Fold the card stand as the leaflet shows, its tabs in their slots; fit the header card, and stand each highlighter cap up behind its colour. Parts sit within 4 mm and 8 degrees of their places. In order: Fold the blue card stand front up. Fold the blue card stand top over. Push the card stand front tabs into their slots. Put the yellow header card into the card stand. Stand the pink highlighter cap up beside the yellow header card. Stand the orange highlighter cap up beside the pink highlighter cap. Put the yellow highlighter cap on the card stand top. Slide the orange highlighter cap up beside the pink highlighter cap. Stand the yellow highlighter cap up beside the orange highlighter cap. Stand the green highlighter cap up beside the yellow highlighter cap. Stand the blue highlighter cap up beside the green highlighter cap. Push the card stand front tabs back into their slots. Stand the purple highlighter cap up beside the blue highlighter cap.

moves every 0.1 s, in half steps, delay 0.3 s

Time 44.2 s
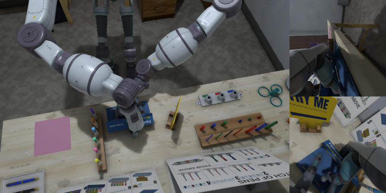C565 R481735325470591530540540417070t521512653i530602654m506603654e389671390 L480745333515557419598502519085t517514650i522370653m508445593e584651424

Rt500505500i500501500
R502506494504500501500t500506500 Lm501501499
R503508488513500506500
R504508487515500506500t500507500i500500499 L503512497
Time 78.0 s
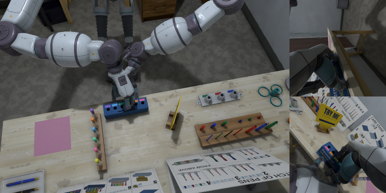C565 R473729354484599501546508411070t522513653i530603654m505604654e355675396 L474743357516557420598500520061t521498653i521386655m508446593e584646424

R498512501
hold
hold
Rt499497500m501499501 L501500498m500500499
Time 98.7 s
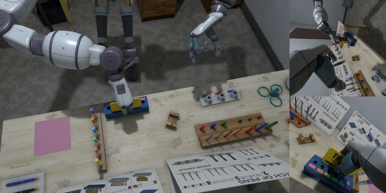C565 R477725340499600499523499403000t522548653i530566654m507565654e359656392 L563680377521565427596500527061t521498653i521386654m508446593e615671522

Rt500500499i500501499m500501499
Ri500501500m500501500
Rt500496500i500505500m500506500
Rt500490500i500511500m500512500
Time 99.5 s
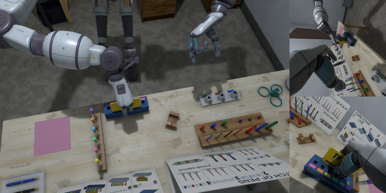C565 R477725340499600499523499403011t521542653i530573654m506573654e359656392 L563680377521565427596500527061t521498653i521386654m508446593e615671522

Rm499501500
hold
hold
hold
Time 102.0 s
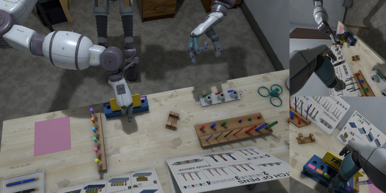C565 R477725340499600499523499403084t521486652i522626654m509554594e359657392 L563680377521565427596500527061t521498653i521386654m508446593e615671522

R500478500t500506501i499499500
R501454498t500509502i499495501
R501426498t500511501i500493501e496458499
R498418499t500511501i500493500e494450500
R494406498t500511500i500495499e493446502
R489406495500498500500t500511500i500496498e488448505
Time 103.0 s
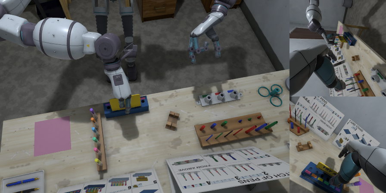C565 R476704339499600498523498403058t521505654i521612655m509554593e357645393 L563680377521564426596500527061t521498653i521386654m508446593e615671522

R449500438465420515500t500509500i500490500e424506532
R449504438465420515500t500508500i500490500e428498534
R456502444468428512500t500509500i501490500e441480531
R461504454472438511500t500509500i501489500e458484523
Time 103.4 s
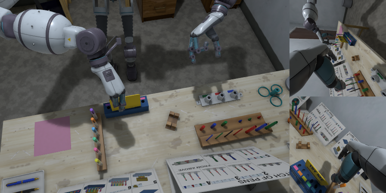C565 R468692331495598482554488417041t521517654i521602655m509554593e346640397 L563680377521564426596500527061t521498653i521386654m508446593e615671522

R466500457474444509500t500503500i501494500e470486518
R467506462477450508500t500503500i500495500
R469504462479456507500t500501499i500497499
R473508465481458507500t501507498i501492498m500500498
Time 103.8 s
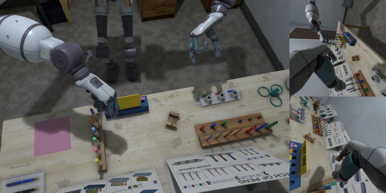C565 R459692319500591459588481457024t521528654i522589655m509554593e334637403 L562680377521564426596500527061t521498653i521386654m508446593e615671522

R475502464481458507500t500502500i500499500m500501500e492562500
R473504463481456507500t500503500i500497500m500500499e494598500
R469506462481454509500t500506499i501494499m500500496e505616497
R468504460479454509500t499500500i500501500m500500501e518610497
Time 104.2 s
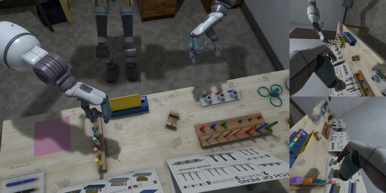C565 R453692311510584447598483490017t522532653i523583654m509554593e330639405 L563680377521565427596500527061t521498653i521386654m508446593e615671523

R466520457476450510500t499497501m500500502e536604490
R464544450474446511500i499505501e547588488
R472566459478454510500e545564488
R486566475488474507500e529540494
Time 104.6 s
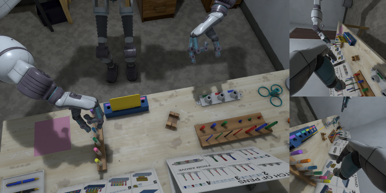C565 R448692304523578441597489523010t522536652i524579654m509554590e331659404 L562680377521565427596500527061t521498653i521386654m508446593e615671522

R496548493e511522499
R501522502
hold
hold
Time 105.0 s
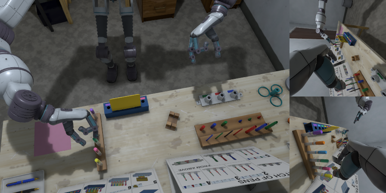C565 R443702296537571440586499551016t521532654i523583655m509554593e339673403 L563680376521565427596500527061t521498653i521386654m508446593e615671522

hold
R505516491
R511530482
R515544477
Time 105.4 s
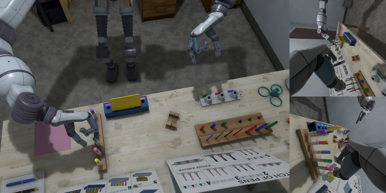C565 R443705296536571440586500551016t521532654i523583655m509554593e339674403 L563680377521564427596500527061t521498653i521386654m508446593e615671522

R515542475
R515540477
R512532480e525508493
R507522490
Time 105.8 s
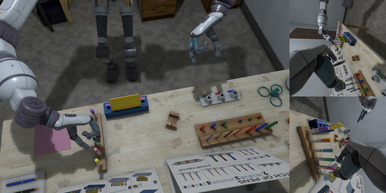C565 R445710293537571440586500552016t521532654i523583655m509554593e343677402 L563680377521565427596500528061t521498653i521386654m508446593e615671522

hold
hold
R500498500
hold
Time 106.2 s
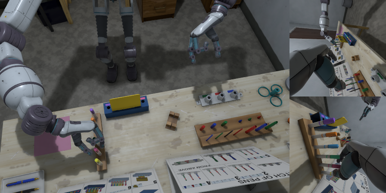C565 R447717290536571440586500552016t521532654i523583655m509554593e348679400 L563680377521565427596500527061t521498653i521386654m508446593e615671522

hold
Rt500504499i500499500
Rt500507499i500496500
Rt500506500
Ri500496500
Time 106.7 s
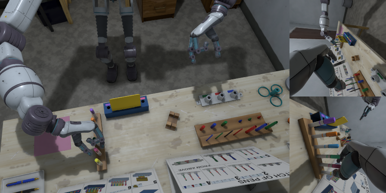C565 R447717289536571440586500551016t521532654i523583655m509554593e348679400 L563680377521565427596500527061t521498653i521386654m508446593e615671522

Rt500503500i500496500
Rt500504500i500496500
Rt500504500i500495500
Rt500504500i500495500
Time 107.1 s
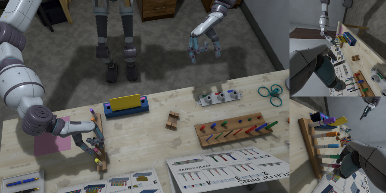C565 R447717290536571440586500551008t521538653i523579655m509554593e348679400 L563680377521565427596500527061t521498653i521386654m508446593e615671522

Rt500504500i500495500
Rt501504499i501496499
Rt502514495i503486495m500500497
Rt503524491i504477491m500499496
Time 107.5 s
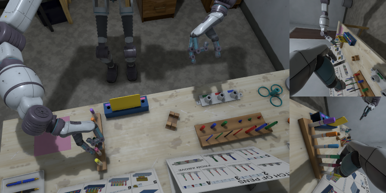C565 R447717290536571440586500551002t521542653i524574655m509554593e348679400 L563680377521565427596500527061t521498653i521386654m508446593e615671522

Rt503526490i504476490m500499496
Rt503526490i504475489m500500496
Rm500500496
Rm500500496
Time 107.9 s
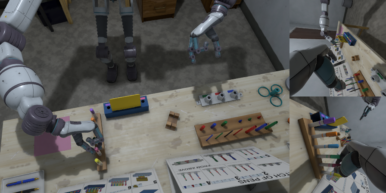C565 R447717290536571440586500551000t521544653i524572655m509554590e348679400 L563680377521565427596500527061t521498653i521386654m508446593e615671522

Rm500500496
hold
R500490500m500500496
R500472500
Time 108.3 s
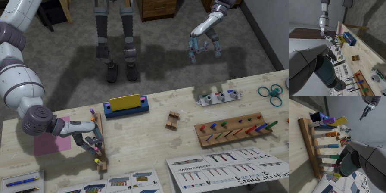C565 R447717290536571440586500551000t521544653i524572654m509554585e348679400 L563680377521565427596500527061t521498653i521386654m508446593e615671522

R506452500
R518438503m500501498
R528434525498500501500e489464495
R532440557e462466508
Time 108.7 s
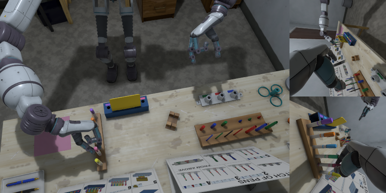C565 R447713289536571440586500551000t521544653i524572654m509554581e348678400 L563680377521565427596500527061t521498653i521386654m508446593e615671522

R519460595497500503500e432478526
R502480623495500503500e411492541
R490496638495498503500e399496554
R486504644496498501500e405496556
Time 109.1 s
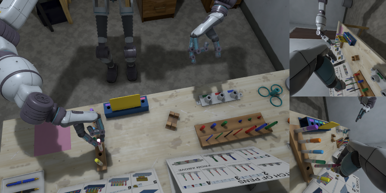C565 R453701296535571439586501551000t520544653i524572654m509555579e345672400 L563680376521565427596500527061t521498653i521386654m508446593e615671522

R487502642496498501500e413490556
R488502644497498503500e422486555
R510502634496498505500e448484537
R548504618494498507500t506526490i504476490m500501499
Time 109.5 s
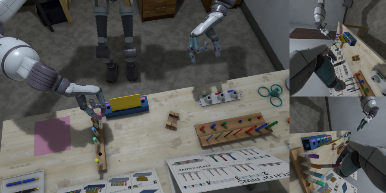C565 R451700323534568435586505550000t520544653i524572654m509555579e326670409 L562680377521564426596500527061t521498653i521386654m508446593e615671522

R589506590491498508500
R620508561491498510500
R636508541491498510500
R642508534491500510500e616498427
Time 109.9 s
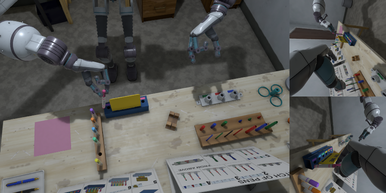C565 R456700349531566432586511550000t520544653i524572654m509556578e316667417 L562680377521564426596500527061t521498653i521386654m508446593e615671522

R634506528489500509500e623496433
R624506519489500509500e620496443
R600508506491500508500
R572506496492500506500
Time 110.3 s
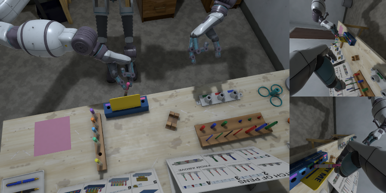C565 R482702357527564428584520550000t520544653i524572654m509556578e334667404 L563680376521565427596500528061t521498653i521386654m508446593e615671522

R542506491
R518502497t507526490
hold
hold
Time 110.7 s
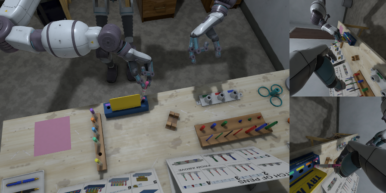C565 R501703357523561424583528548000t520544653i524572654m509556578e355666395 L563680377521565427596500528061t521498653i521386654m508446593e615671522

hold
R501500498
hold
R502502501
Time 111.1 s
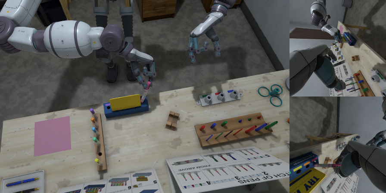C565 R502703357524561424583528548000t521544653i524572654m509556578e357667394 L562680377521565427596500527061t521498653i521386654m508446593e615671522

R501506504
R502508507
R503508505
R505506505
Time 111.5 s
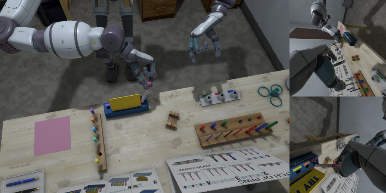C565 R502703357524561424583528548000t521544653i524572654m509556578e357667394 L563680377521565427596500527061t521498653i521386654m508446593e615671522

R503508505
R503508505
R503510503
R503508503
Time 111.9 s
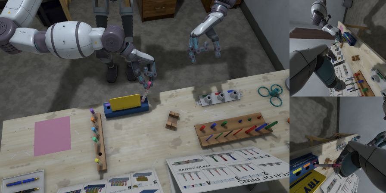C565 R503705358524561424583528548000t521544653i524572654m509556578e358668394 L563680377521565427596500527061t521498653i521386654m508446593e615671522

R503508503
R501508502
R501508502
hold
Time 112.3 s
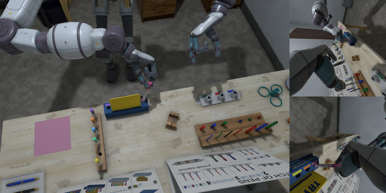C565 R503707359524561424583528548000t521544653i524572654m509556578e359669394 L563680377521565427596500527061t521498653i521386654m508446593e615671522

hold
hold
R489500488509500492500
R477502477517500484500
R468510468523500479500
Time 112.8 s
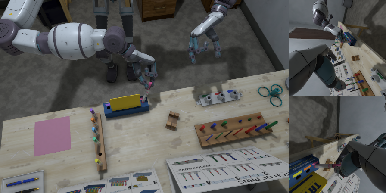C565 R503708359524561424583528548000t521544653i524572654m509556578e359670394 L563680377521565427596500527061t521498653i521386654m508446593e615671522

R471520471523498479500
R476530474520500481500
R483534481517500484500
R486530484517500484500
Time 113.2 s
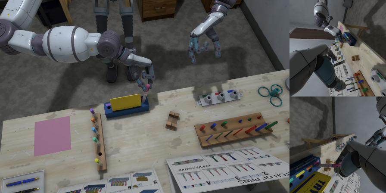C565 R500708356529565430585516550000t521544653i524572654m509556578e353673397 L563680377521565427596500527061t521498653i521386654m508446593e615671522

R486522484518500482500e479526517
R489518487512500487500
R493518494507500491500
R500512500
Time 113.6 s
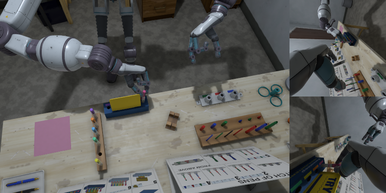C565 R497715352537570439586499551000t521544653i525572654m509556578e347679400 L563680377521565427596500527061t521498653i521386654m508446593e615671522

hold
Rt507526490
hold
hold
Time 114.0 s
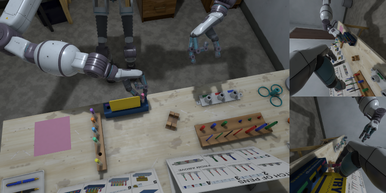C565 R495718351542571443586490551000t521544653i524572654m509556578e345683402 L562680377521565427596500527061t521498653i521386654m508446593e615671522

R501502498
R501500498
hold
R501500498499500502500
hold
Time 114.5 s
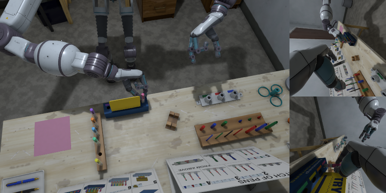C565 R495718351542571443586490551000t521544653i525572654m509556578e345683402 L563680377521565427596500527061t521498653i521386654m508446593e615671522

R502502499
hold
hold
hold
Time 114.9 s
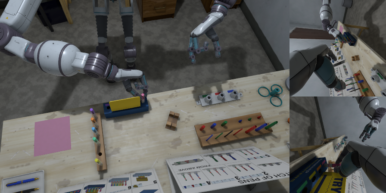C565 R495717350542571443586491551000t522544653i525572654m509556578e345682402 L563680377521565427596500527061t521498653i521386654m508446593e615671522

R500498500
R500496500
R500494500498500501500
hold
R500500500498500501500
R500506500
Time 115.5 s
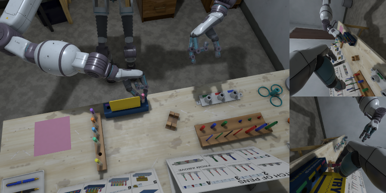C565 R496717350541571443586491551000t522544653i525572654m509556578e346682402 L563680377521565427596500527061t521498653i521386654m508446593e615671522

R500506500
R500506500
hold
hold
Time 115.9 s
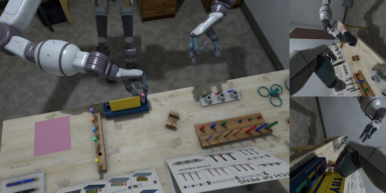C565 R496717350541570442586492551000t522544653i525572654m509556578e346682402 L563680377521565427596500527061t521498653i521386654m508446593e615671522

Rt505520493i503482493
Rt502507498i501494498
Rt500499500i500501500
hold
Rt500499500
Ri500500499
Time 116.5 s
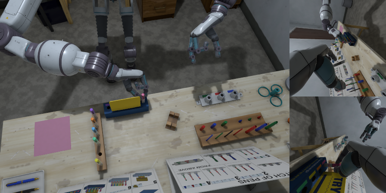C565 R496718351541570442586492551000t522544653i525573655m509556578e346682402 L563680377521565427596500527061t521498653i521386654m508446593e615671522

Rt501497500i500502500
Ri500503500
hold
Rt500498500m500499504
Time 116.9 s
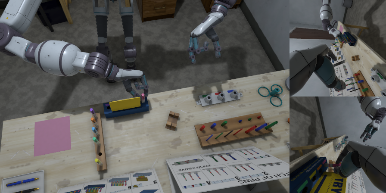C565 R496718350541571442586492551003t522542653i524574654m509556578e346682402 L563680377521565427596500527061t521498653i521386654m508446593e615671522

R500498500t499499500i499500500m500499505
R495484509
R485468516m500500503
R460454522m500499506
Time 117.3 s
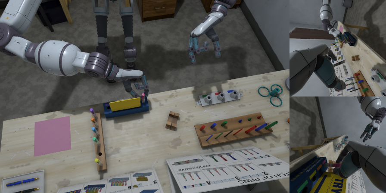C565 R496718350541571442586492551007t522539653i524577654m509555580e346682402 L563680377521565427596500527061t521498653i521386654m508446593e615671522

R434450519i500501500m500499506e438470522
R399458504m500500506e414472538
R372470489m500500503e399480554
R357480478m500500503e396488566
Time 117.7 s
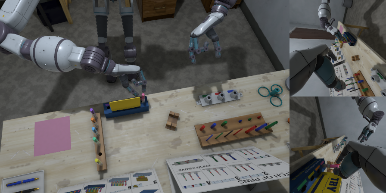C565 R491711354541570442586492551007t522539653i524577655m509554587e342680403 L563680377521565427596500527061t521498653i521386654m508446593e615671522

R355482475e401488570
R362488460499500502500e420492562
R373492441498500506500m500501501e443494548
R399498415496500507500e476496520
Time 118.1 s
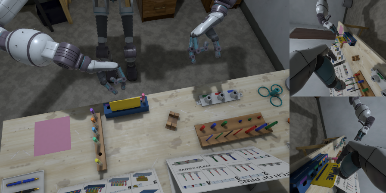C565 R466705352541570442586492551007t522539653i524578655m509554591e323676413 L562680377521564426596500527061t521498653i521386654m508446593e615671522

R426504404495500509500e501496498
R454510414497502510500e515498485
R472506438498502508500e515494485
R487504467
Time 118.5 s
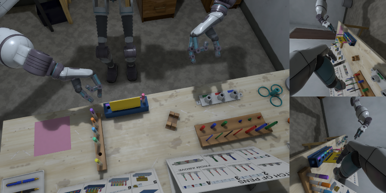C565 R442704340539570440586496551008t522539653i524578655m509555593e311674423 L562680377521564426596500527061t521498653i521386654m508446593e615671522

hold
hold
hold
hold
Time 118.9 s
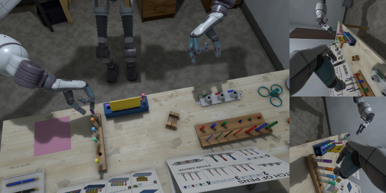C565 R437705329536571439586500551008t522539653i524578655m509555593e314674420 L563680377521565427596500527061t521498653i521386654m508446593e615671522

R505516491t499495500i499504500
R509532482t500494500i499506500
R513544475
R514544473
R515542475t500499500
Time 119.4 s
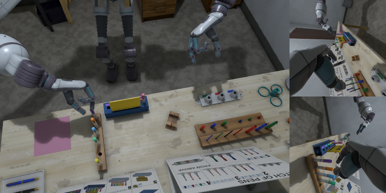C565 R437705328536571439586500551009t522538653i523579655m509555593e314674420 L563680377521565427596500527061t521498653i521386654m508446593e615671522

R512536480498502501500
R508520488
R503508497e501496498
hold
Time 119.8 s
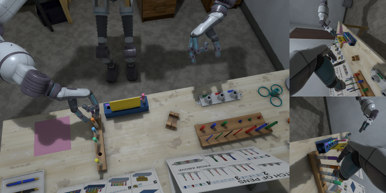C565 R440714323536571439586500551016t522533653i523584655m509555593e319679417 L563680377521565427596500528061t521498653i521386654m508446593e615671522

hold
hold
Rt500503500i500497500
Rt500505500i501496500
